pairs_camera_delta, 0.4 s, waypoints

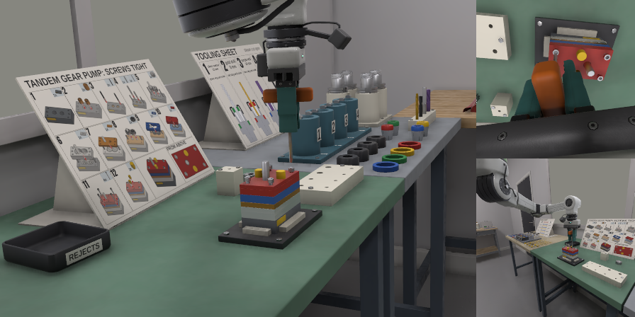R 83 -57 994, 6 97 22, -21 22 -95, 21. Base. Camera 1169, -6 -98 -21

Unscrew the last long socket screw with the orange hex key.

position x=+0 y=+0 z=+0 rotation rx=+3.1 ry=+52.8 rz=+11.7 grip=-21 | base forward=+0 left=+0 turn_left=+0.0
